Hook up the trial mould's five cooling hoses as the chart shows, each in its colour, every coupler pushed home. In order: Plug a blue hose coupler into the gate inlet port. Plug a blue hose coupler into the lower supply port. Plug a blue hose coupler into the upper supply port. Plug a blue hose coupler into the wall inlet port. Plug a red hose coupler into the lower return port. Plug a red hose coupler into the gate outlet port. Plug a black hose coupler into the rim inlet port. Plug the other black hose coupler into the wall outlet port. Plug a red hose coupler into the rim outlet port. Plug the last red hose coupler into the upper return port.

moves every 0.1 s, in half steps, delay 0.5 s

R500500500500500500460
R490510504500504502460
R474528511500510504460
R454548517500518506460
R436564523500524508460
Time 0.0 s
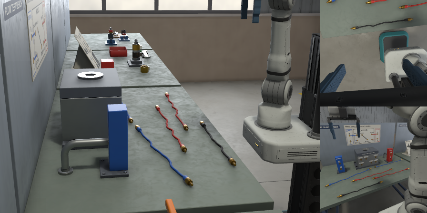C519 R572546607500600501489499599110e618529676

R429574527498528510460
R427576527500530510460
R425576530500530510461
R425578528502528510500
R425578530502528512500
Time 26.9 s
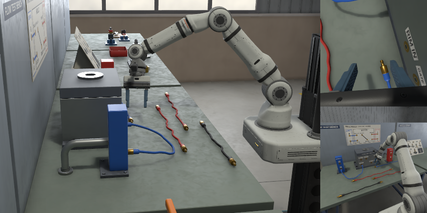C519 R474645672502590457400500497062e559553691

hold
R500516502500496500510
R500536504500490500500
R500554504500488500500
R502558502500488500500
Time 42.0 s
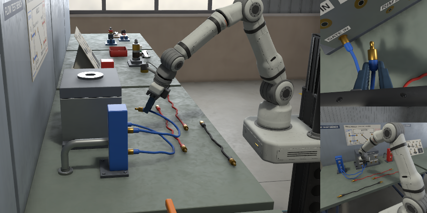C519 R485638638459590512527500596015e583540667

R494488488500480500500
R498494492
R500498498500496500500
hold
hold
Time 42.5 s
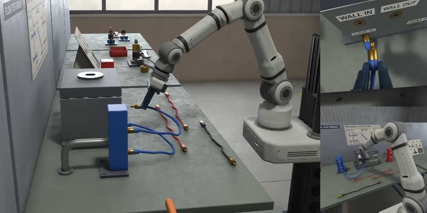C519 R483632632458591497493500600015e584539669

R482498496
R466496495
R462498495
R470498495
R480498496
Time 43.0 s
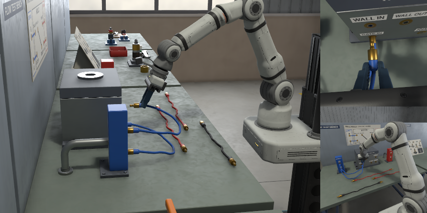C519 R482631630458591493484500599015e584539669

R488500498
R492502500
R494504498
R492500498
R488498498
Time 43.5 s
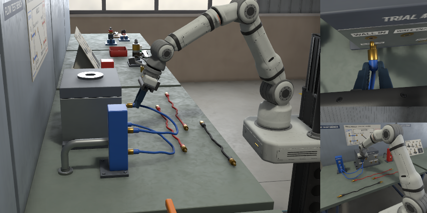C519 R475630629459591493484500599015e579542667

R480498498
R472498497
R470498497
R466498495
R472500495
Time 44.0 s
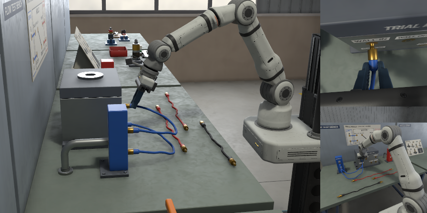C519 R473631629459591493484500599015e577544667

R480498496
R490498498
R500498500
R502498500
R502498500
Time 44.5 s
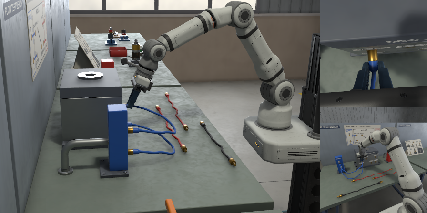C519 R469631628461592494484500599016e573546666

hold
hold
R502498500500500500515
hold
hold
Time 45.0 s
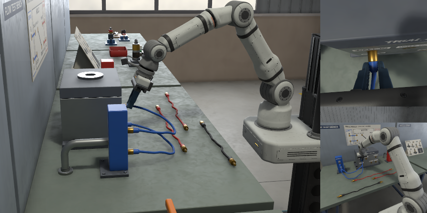C519 R469631628459591493484500599015e574545666

hold
hold
hold
R508490502
R518476506
R526472519500508500500
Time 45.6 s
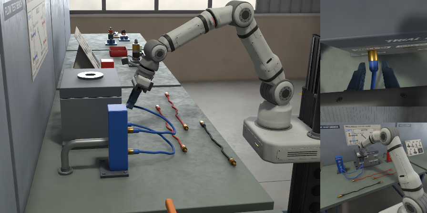C519 R469631628459591493484500599030e574545666

R527486541500520500500
R521502560500528500500
R519512568500532500500
R519516570500536500500
R517516572500536500500
R517518572500536500500
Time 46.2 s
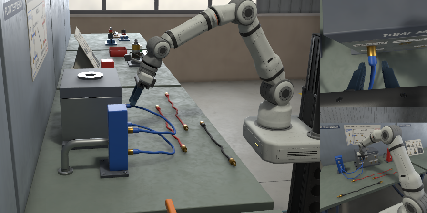C519 R472627630459591494486500599030e578543667

R517518572502536500500
R519516572502536500500
R519516572500536500500
R519516572500536500500
R519516570500536500500
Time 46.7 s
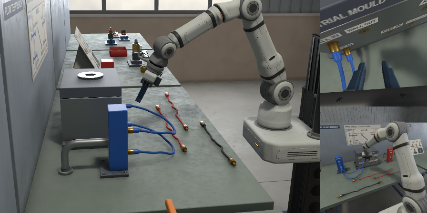C519 R478630647458591506516501599030e583539672

R521516570500536500500
R521516572500536500500
R521518572502536498500
R521518570502536498500
R521518570500536500500
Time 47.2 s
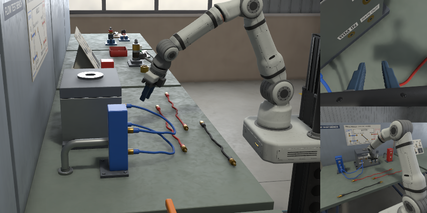C519 R483634666463591520548501588030e585537677

R521516570500536500500
R521516570500536500500
R521516570502536500500
R521516570502536500500
R521516568500534500500
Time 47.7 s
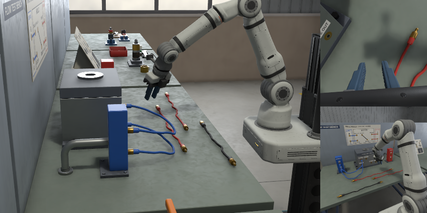C519 R489639685472591531574500567030e584537681

R519514560500530500500
R515510546500524500500
R509506528502514500500
R502502512502506500500
hold
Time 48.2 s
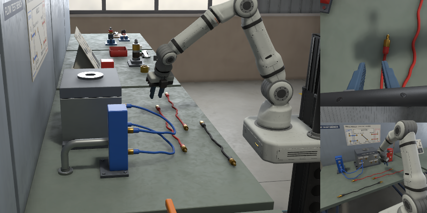C519 R495643704483591539592500539030e582538685

hold
hold
R500518500500502500500
R502538498
R500554498500502500500
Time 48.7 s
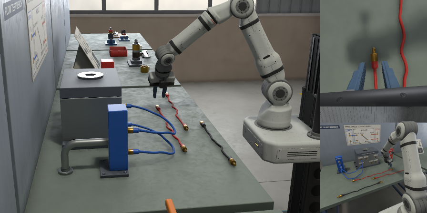C519 R498646714491590542598500522030e580539689

R500556500500502500500
R500550500
R500540500
R502526500
R502514500
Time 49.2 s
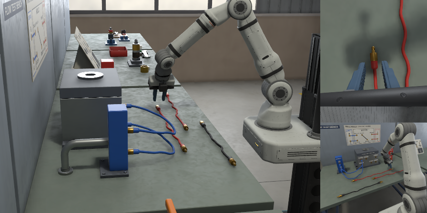C519 R498651714491590542598500521030e578540688

hold
R500502500500500500470
hold
hold
hold
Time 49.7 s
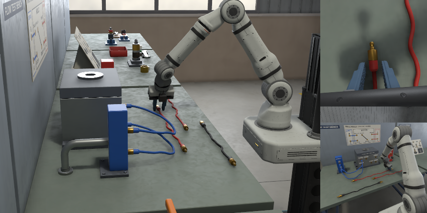C519 R498662714492590542598500520030e571544688

hold
hold
hold
hold
R494480504
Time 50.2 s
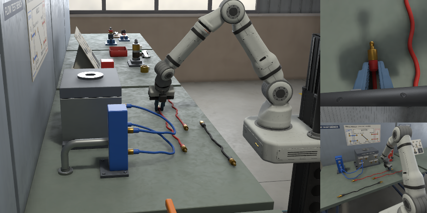C519 R499662714492590542598500520016e571544688

R490460508500498500500
R482454518500488500500
R476462524500474500500
R471478527500466500500
R471490527500466500500
R471494527500464500500
R471496527500464502500
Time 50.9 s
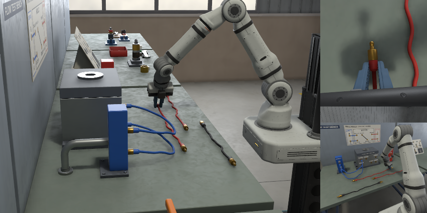C519 R497657715491590542598500522015e573543689

R470496525500464502500
R470496525500464500500
R470496525500464500500
R472494525500464500500
R474496525502464500500
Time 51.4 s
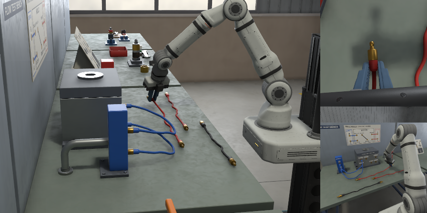C519 R489653722479591537586500551015e575542693

R472496525502464500500
R470496525500464500500
R472494525500464500500
R472496523500462502500
R474496523500462502500
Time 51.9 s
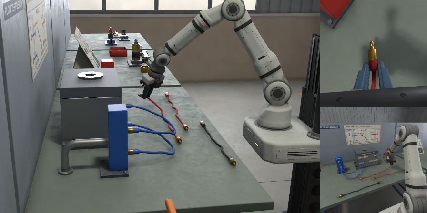C519 R482652729468591527565500576015e574543698

R474496525500464500500
R472494525500464500500
R472496523502462500500
R474496523502462500500
R476496522500464500500
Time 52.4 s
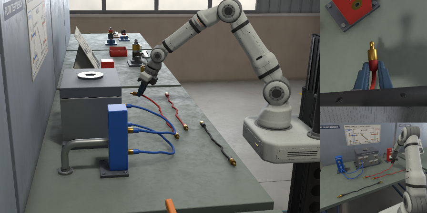C519 R474651735460591515536500593015e572545703

R476496522500466500500
R480498518500472500500
R486498512500480500500
R494498506500490500500
hold
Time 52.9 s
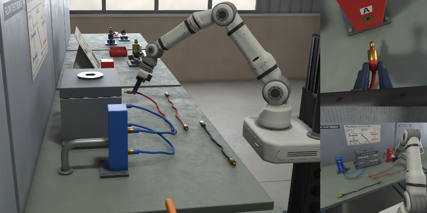C519 R467650742458591501503500600015e568550710

hold
R484498496
R470498493
R466500491502500498500
R472498493
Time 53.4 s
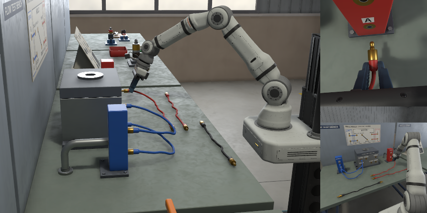C519 R463649745459591493484500599015e564554715

R480496496
R486498498
R492502498
R494506498
R492502500
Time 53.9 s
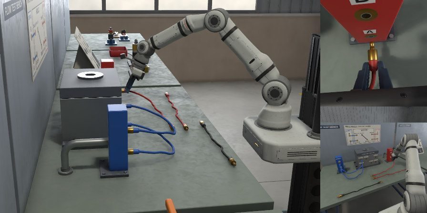C519 R458649744460591494485500599015e561557715

R488500498
R480500496
R472500495
R472500495
R468500495
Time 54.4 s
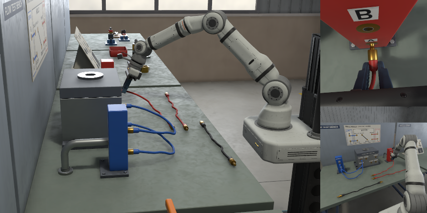C519 R455650743459591494485500599015e558559715

R474500495
hold
R490500498
R500500500
R504500500
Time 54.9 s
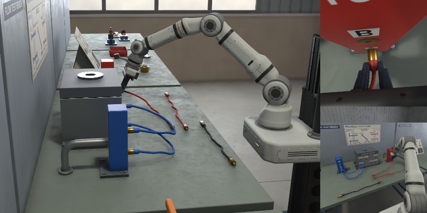C519 R451650743461592494485500599016e555562715

hold
hold
R502498500500498500515
hold
hold
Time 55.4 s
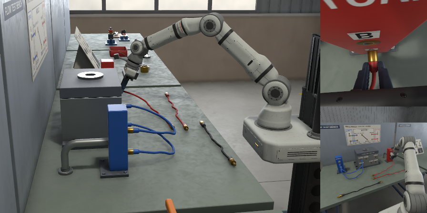C519 R451650743460591494485500599015e556562715

hold
R502500500
hold
R502496500
R514482502
R528468497500498500500
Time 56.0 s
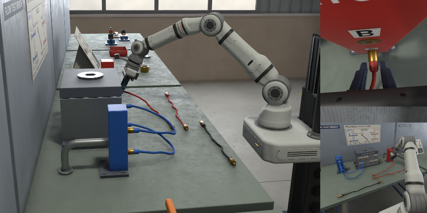C519 R451650743459591494484500599029e556561715

R538470477500486500500
R541486453498472500500
R543498437500464500500
R545500431500462500500
R547500429500462500500
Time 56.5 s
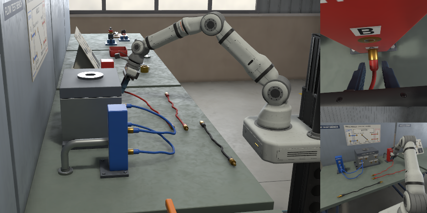C519 R453648743459591494484500599030e557560715

R545502431500462500500
R545500431500462500500
R545500429498462498500
R547502431498462498500
R547502431500462500500
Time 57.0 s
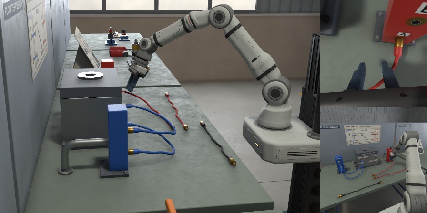C519 R463644730462591484461500592030e565551710

R547500431500462500500
R547500431500462500500
R547502433500460500500
R547502433498460500500
R547502431498462498500
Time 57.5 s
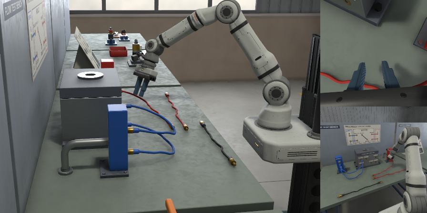C519 R475645712470591471431500573030e571546705

R547500433500462498500
R547500433500462500500
R547500433498462500500
R547502433498462500500
R547502433500462500500
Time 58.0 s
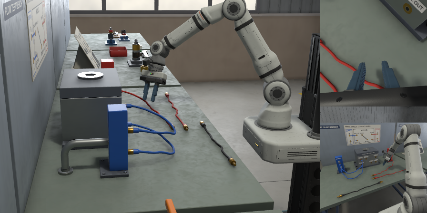C519 R488645693481591462410499544030e576542699

R549500435500462500500
R547500437500464498500
R537500449500470498500
R525500463500478500500
R514500482498488500500
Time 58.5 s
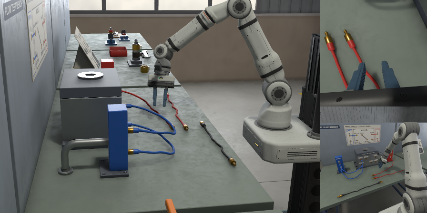C519 R500646675495591458400500510030e579539692

hold
hold
hold
R500518502500498500500
R498538502500496500500
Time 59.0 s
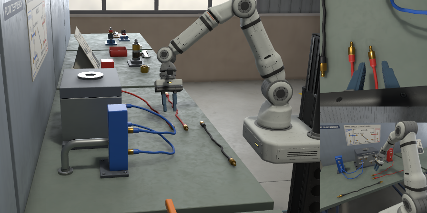C519 R510646660508591459402500481030e582538687

R496552502500496500500
R498556502500496500500
R500550502
R500540502
R500526502
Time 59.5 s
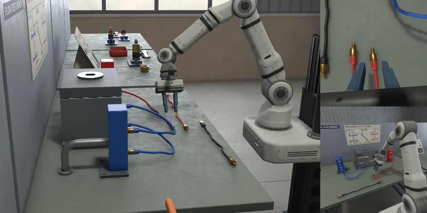C519 R511647660509590458402500478030e581539687

R500514500
hold
hold
R500502500500498500470
hold
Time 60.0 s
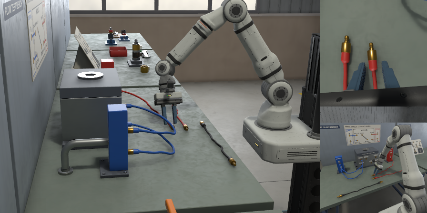C519 R511660660511590458403500475030e572543686

hold
hold
hold
hold
hold
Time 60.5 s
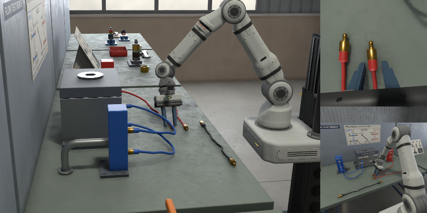C519 R511662660511590458403500475030e571544686

hold
R496480502
R490458504500504500500
R482454508500514500500
R474464513500526500500
R470480515500532500500
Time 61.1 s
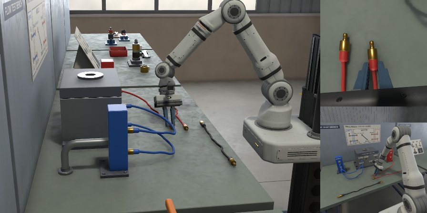C519 R511662660511590459403500475015e571544686

R470490515500536500500
R472496513500536502500
R472496513500536502500
R472496515500536500500
R472496515500536500500
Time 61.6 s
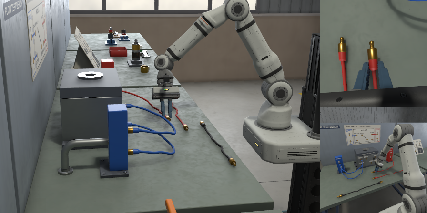C519 R506653663506590458401500488015e575542687

R472496515500536500500
R472496515500536500500
R472496515500536500500
R472496515502536500500
R472496517502536500500
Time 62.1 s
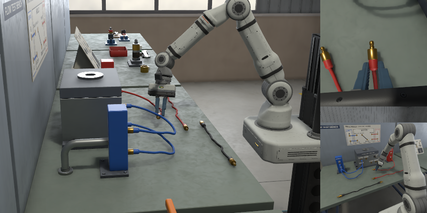C519 R498652666491590458402500521015e576541689

R472496517500536500500
R472496517500536500500
R474496517500536500500
R474496515500536500500
R472496517500536500500
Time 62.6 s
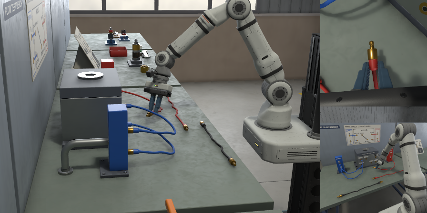C519 R491651670478591464415500552015e577541689

R472496517500536500500
R474498517500536500500
R474498517500536500500
R474496517500536500500
R474494517500536500500
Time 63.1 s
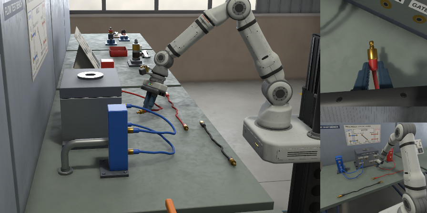C519 R484651675468591474437500578015e577541689

R478496516500534500500
R482496512500528500500
R486498508500520502500
hold
R498500502500504500500
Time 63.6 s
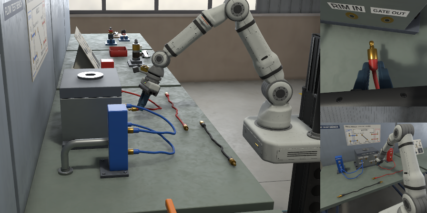C519 R476650679461591486466500594015e575542688

hold
hold
R488498498
R474496497
R468498497
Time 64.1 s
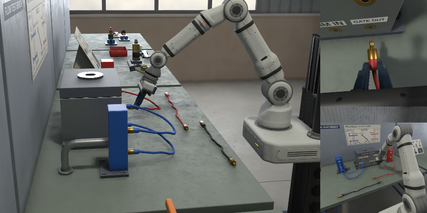C519 R473650682459591493484500599015e574543687

R472498497
R480498496
R486498498
R492502498
R494504500
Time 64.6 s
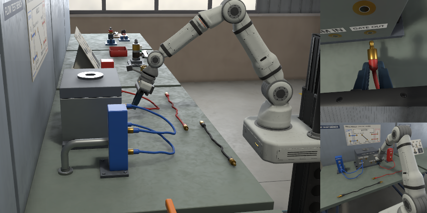C519 R469649682459591493484500599015e572544687

R490502500
R486500500
R480500498
R474500497
R470498497
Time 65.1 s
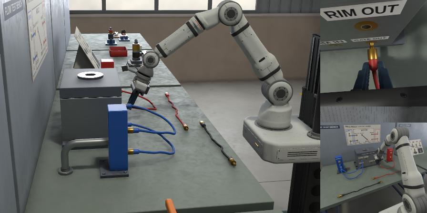C519 R465649681459591493484500599015e568546687

R464498497
R470500497
R480498498
R490500500
R500500502
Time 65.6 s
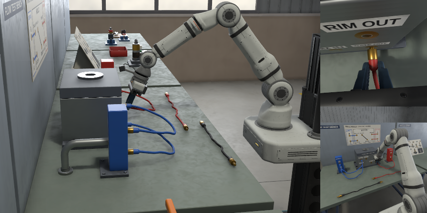C519 R463650680461592493484501599016e566548686

R502500504
R502498504
hold
hold
R502498504500500500515
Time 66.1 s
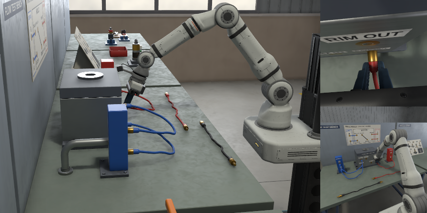C519 R461650680460592493484500599015e564549686

hold
hold
R502498502
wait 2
R508492500
R520476502
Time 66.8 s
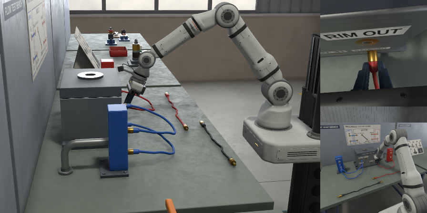C519 R461650680459591493484501599019e565548686

R536468501500508500500
R552472495500520500500
R560484487502528500500
R566490485500534500500
R568494485500536500500
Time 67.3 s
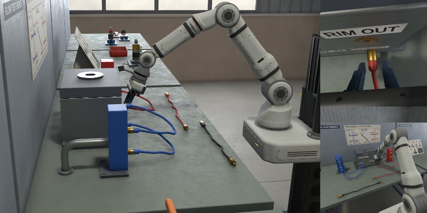C519 R462649680459591493484501599030e566548686

R570494483500536500500
R570494481500536500500
R568494483500538500500
R568496485500538500500
R570496483500536498500
